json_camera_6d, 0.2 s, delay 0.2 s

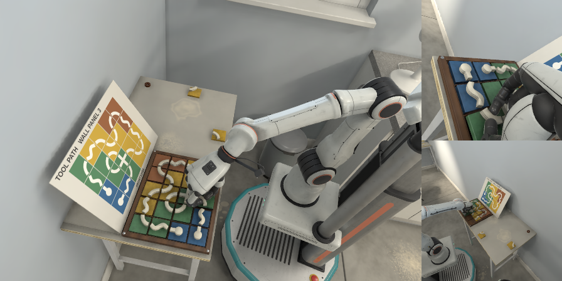R -30 209 994, -14 65 74, -82 34 -46, 0, tips 24 51 154, 26 80 156, 9 64 89, -14 60 80, -31 59 73. Base. Camera 930, 11 -63 -77
{"arm": {"position": [-0.030, 0.209, 0.994], "rotation": [0.555, 0.675, -0.486, -0.820, 0.344, -0.458], "gripper": 0.000, "thumb": [0.024, 0.051, 0.154], "index": [0.026, 0.080, 0.156], "middle": [0.009, 0.064, 0.089], "ring": [-0.014, 0.060, 0.080], "little": [-0.031, 0.059, 0.073]}, "base": [0.000, 0.000, 0.000]}

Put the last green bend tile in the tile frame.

{"arm": {"position": [-0.032, 0.217, 1.002], "rotation": [0.556, 0.675, -0.485, -0.819, 0.344, -0.459], "gripper": 0.000, "thumb": [0.026, 0.056, 0.152], "index": [0.027, 0.075, 0.154], "middle": [0.009, 0.064, 0.089], "ring": [-0.014, 0.061, 0.080], "little": [-0.030, 0.059, 0.073]}, "base": [0.000, 0.000, 0.000]}
